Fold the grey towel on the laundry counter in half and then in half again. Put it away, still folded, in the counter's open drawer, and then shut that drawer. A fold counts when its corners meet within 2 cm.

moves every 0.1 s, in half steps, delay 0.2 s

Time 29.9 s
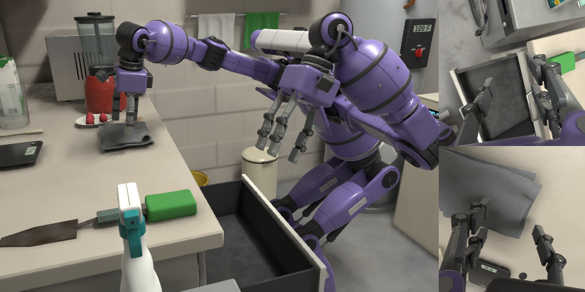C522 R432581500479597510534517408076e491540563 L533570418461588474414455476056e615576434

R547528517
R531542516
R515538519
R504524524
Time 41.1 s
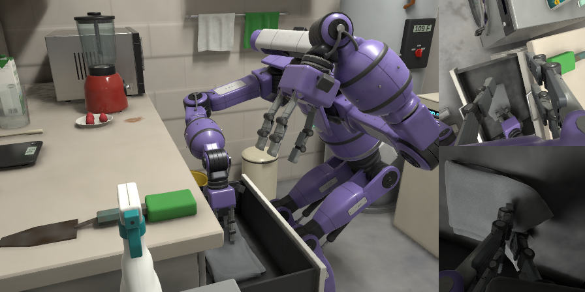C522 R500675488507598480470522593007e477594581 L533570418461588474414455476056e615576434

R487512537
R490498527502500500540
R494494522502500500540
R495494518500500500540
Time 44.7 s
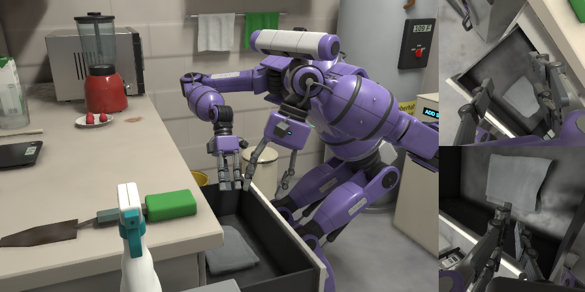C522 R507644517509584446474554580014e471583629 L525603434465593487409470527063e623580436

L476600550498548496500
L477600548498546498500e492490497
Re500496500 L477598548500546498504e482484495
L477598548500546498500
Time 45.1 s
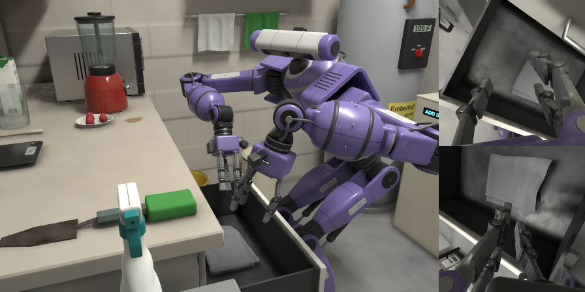C522 R507644517509584446474554580014e471583628 L519625444468595497422476558067e621579435

L475596546500544500500
L481584541500538500500
L484566533500532500500
L486558531500528500500
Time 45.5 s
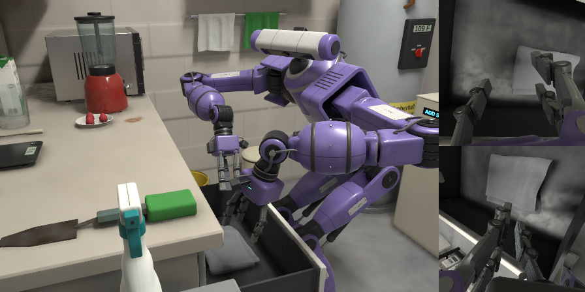C522 R507644517509584446474554580014e471582628 L514646454471596506444478580071e613572434

L491540519500520502503
L496516506e490500499
Le516544495
Le520562495
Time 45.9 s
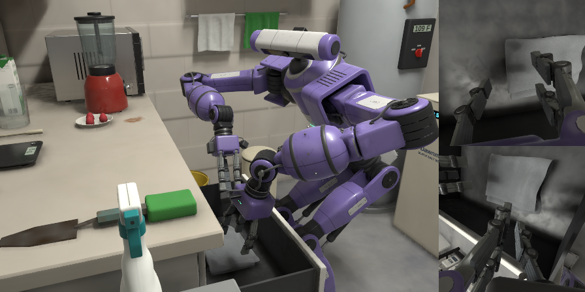C522 R507644517509584446474554580014e471582628 L512656459473596510458479588071e604563434

Le522566498
Re500502498 L495518510500508500500e504562498
L488554525498524498500e476572498
L484570533498530498500e468576500
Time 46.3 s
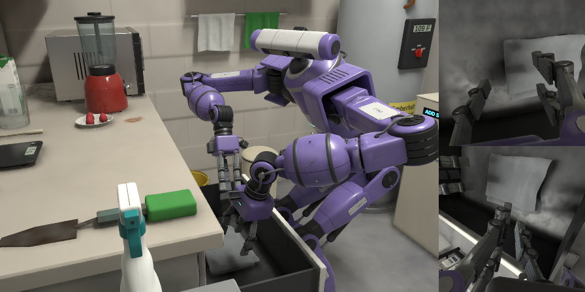C522 R507644517509584446474554580014e471582629 L512657459472595511459478588074e608575433

L488546523500520500500e482546501
L497512508e496514502
hold
hold
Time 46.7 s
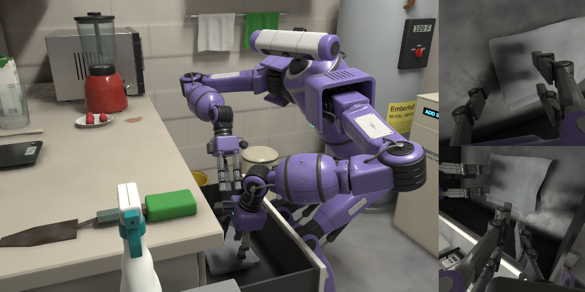C522 R507644517509584446474554580014e471583628 L509668465476596515474479594074e603589433

L498530498500500500488
L496554498
L498556500
L500542500
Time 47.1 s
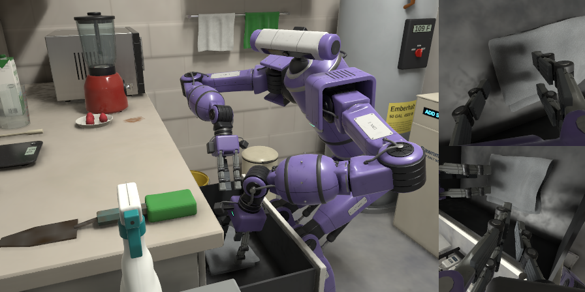C522 R507644517509584446474554580014e471582629 L509672464476596515475479594074e603593433

L500530500
L500522502500498500479
L497514508
L495506516498500500465
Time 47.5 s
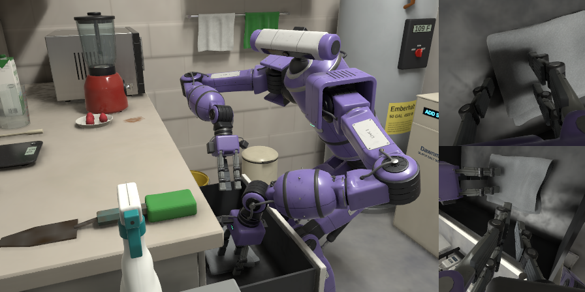C522 R507644517509584446474554580014e471582628 L509680464476596515474479594060e603599435

L497508520
L495508520498500500490
L495508520498500500490
L495510520500500500490
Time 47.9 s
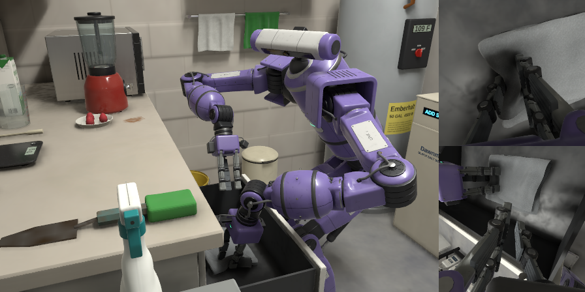C522 R507644517509584446474554580014e471582628 L508680468475596515474478594021e601601435

L497510514500500500490
hold
L502508502498500502490
L502508500498500500490
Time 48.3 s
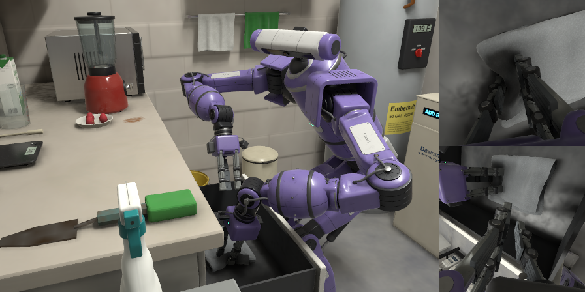C522 R507644517509584446474554580014e471582628 L506680471476596515474478594022e599603435

L502510498498500500493
L502510498500500500493
L504510498500500500493
L502510498498500500495
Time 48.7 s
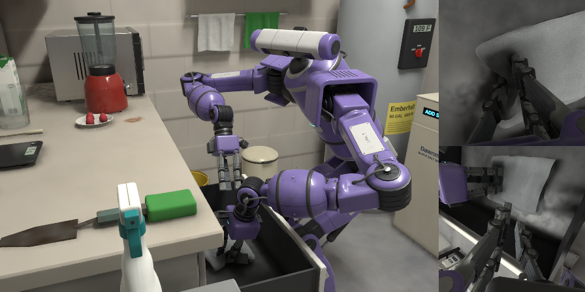C522 R507644517509584446474554580014e471582629 L506680471476596515474478594013e599603435

hold
L504508494
L509502481
L515496463
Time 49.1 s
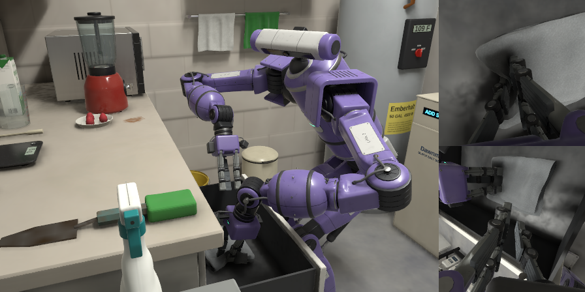C522 R507644517509584446474554580014e471582629 L506680471476596515474478594008e599603435

L518496447
L520498437
L521500433
L521500435
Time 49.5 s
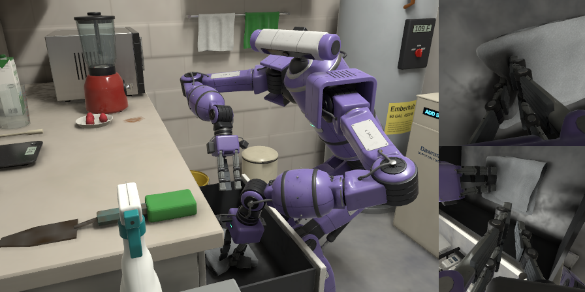C522 R507644517509584446474554580014e471582629 L509679463476596515474479594008e604595434

L518504441
L515508451
L510508473
L505504490
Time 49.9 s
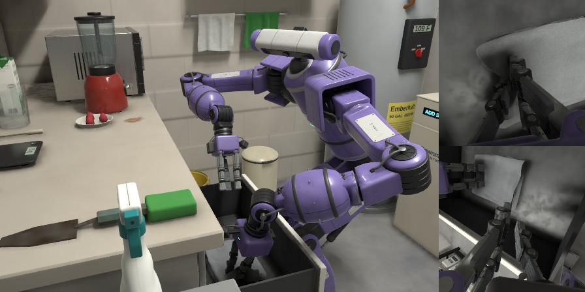C522 R507644517509584446474554580014e471582629 L513679450476596515474479594008e607590433

hold
L500504500
L500504500500500500518
L503498492
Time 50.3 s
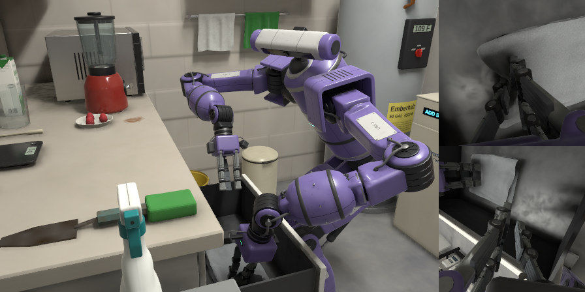C522 R507644517509584446474554580014e471582629 L514679447476596515474479594008e608589433

L505494484498500500540
L505492482498500500540
L505494482500500500540
L503496482500500500540
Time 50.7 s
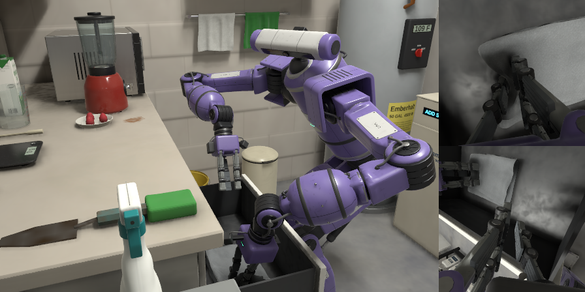C522 R507644517509584446474554580014e471582629 L515678445476596515474479594023e608587433

L503496484500500502536
L503484490
L500466498
R500500500 L497438508
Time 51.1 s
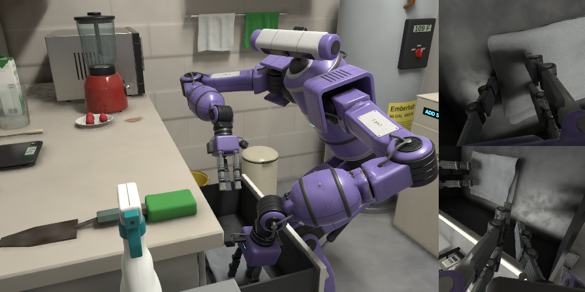C522 R507644517509584446474554580014e471582629 L516676441475596515474479594061e609584433

Re500500498 L499418512500496498500e504436500
Re500500498 L507422515506474496500e522458504
L517438513514450497500
L524444508518438497500
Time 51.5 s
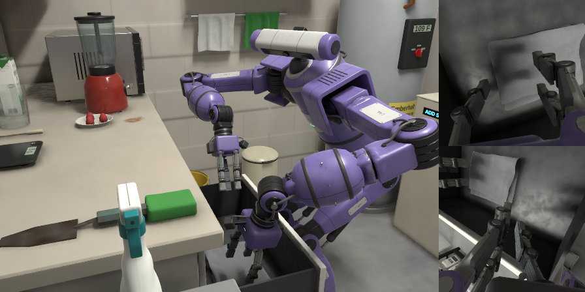C522 R507644517509584446474554580014e471582628 L516663443475596514471478593076e610575433

L526444506518436497500
L526444506516436495500
L524444506516436495500
L524444508518436495500
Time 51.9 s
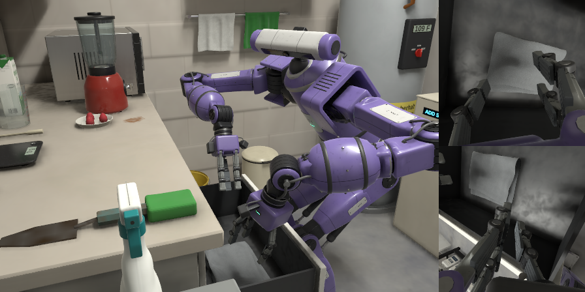C522 R507644517509584446474554580014e471582629 L521648445470594513429468563076e624579436

L524450508516440497500
L514468503510464499500
L506490500504488498500
hold
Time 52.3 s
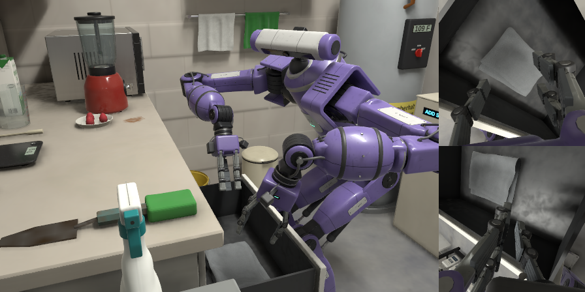C522 R507644517509584446474554580014e471582629 L526638447466593510411465527076e631582439

hold
R505520460505500490503
R508540420510498479507
R511550401512496475500
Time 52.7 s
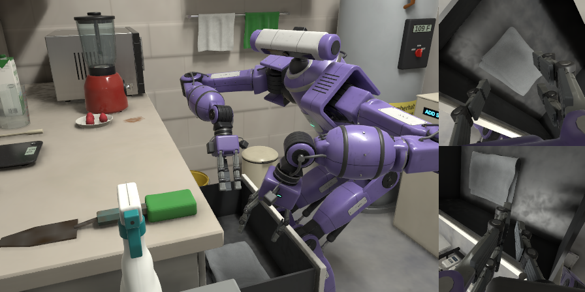C522 R507646514511584447475554580014e470584625 L526638447467594511410465527076e631582439

R511548403512496475510
R510548407512496475500
R510548408510496477507
R512554421507498482500
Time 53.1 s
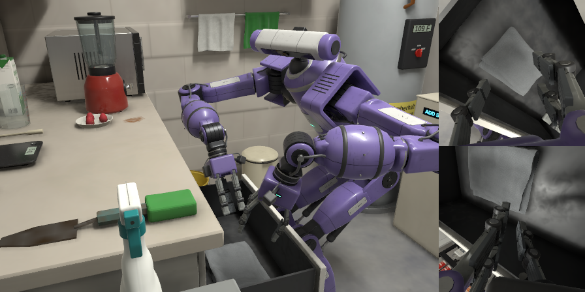C522 R509656493529585456483550585024e472593602 L526638447467594511410465527076e631582439

R512562437505500488500e529540430
R511568457502500494500
R510568473
R507556488
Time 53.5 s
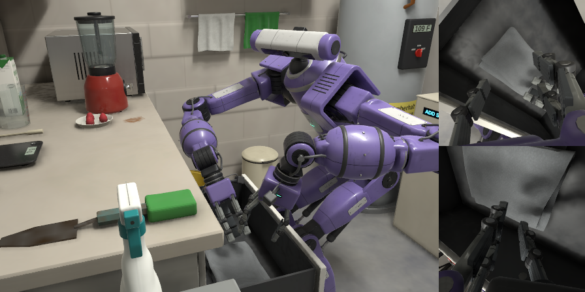C522 R512669479539583461486548587026e478602586 L526638447467594511410465527076e631582439

R504538498
R502518504
R501508510
R501504512
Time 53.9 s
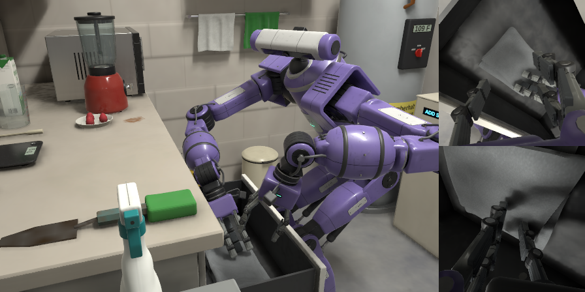C522 R513678477539583460486548587026e481607584 L526638447467594511410465527076e631582439

R501500512
R499486508
R498470506
R495450512
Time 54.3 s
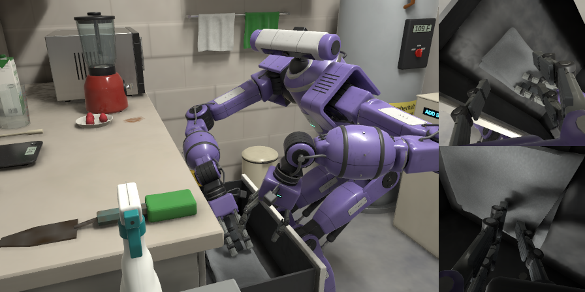C522 R513677480538583460486548587025e480607586 L526638447467594511410465527076e631582439

R490438523500500500497
R487434539500500506500
R489438549497500510494
R490444561497500516500
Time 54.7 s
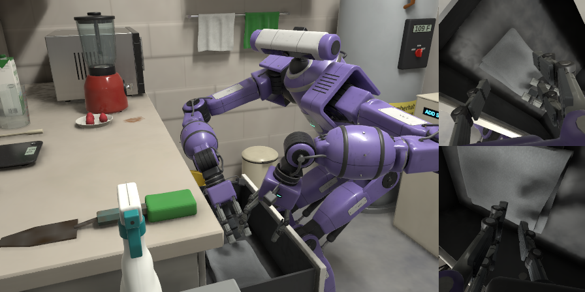C522 R512665485536584459486548587026e475599592 L526638447467594511410465527076e631582439

R489450571496502522494e475438566
R491450574496502524500
R493450574496500522497
R491452574496500522500
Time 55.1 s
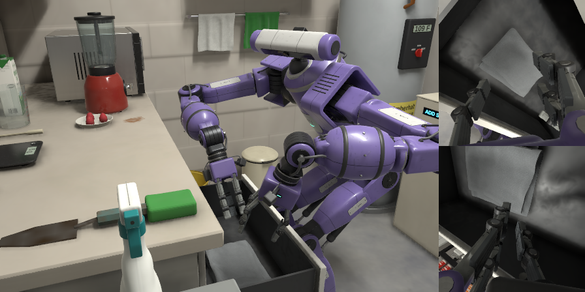C522 R509653500523587456480548585017e470587607 L526638447467594511410465527076e631582439

R491456570496500522500
R495472544499500514500
hold
hold
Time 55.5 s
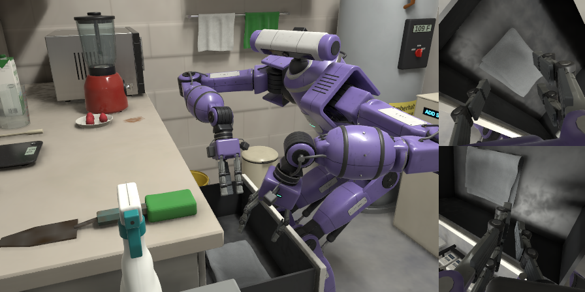C522 R508644514509588453473548584014e469579619 L526638447467594511410465527076e631582439

hold
R534470508514500505496 L505464484496488500500
R567442519525500510494 L510430469494478502500e514492505
R585436522531500514500 L513416463494476502500
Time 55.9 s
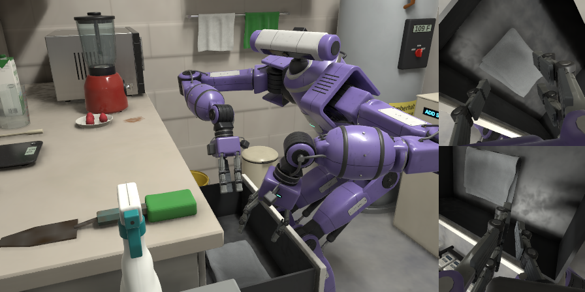C522 R510642514509590457473544586014e469577616 L526635445467594508409466524076e631582439

R589450524533502514500 L511418463494476502500
R592470528531502512495e525438377 L511420463494474502500
R590482526527500512500 L510424465494476504500e498492498
R561492518518500507500 L508452478496486502500e492506497
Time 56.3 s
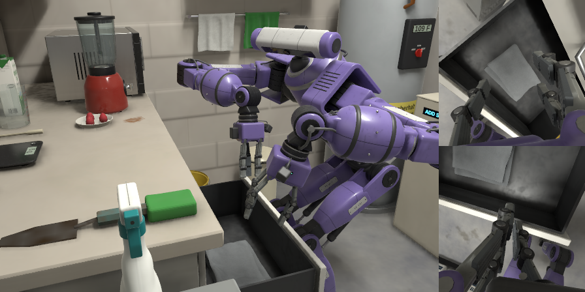C522 R526631519500597475470523593005e471565600 L528619438464593499407465510076e633581439

L502482494e490522497
Le484534497
L498502502e484538497
Le480540497
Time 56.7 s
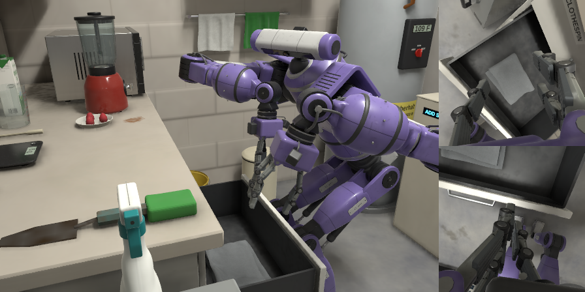C522 R536630522495599485470513594004e475557584 L530611434463593494407464503076e631583439

R508500501502498500495 L500492498500498502500e482534499
R543512513514500505500 L505466484498490502500e484512497
R573524519521500510500 L508434468496482504500e478496492
R565554517517500509500 L515420463494478504500e485472491
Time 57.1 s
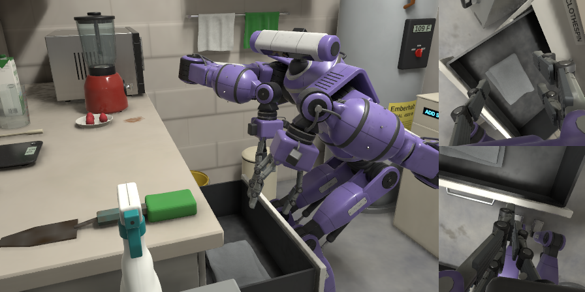C522 R540631523494599489469509595004e477557579 L530608433463593492407463500076e627591438

R535584508 L513418463494476506500e498454494
R512600505 L508416465494478506500e504440496
R498602502 L510418465494478506500e496446496
R484588495 L511418463494478506500e486454493
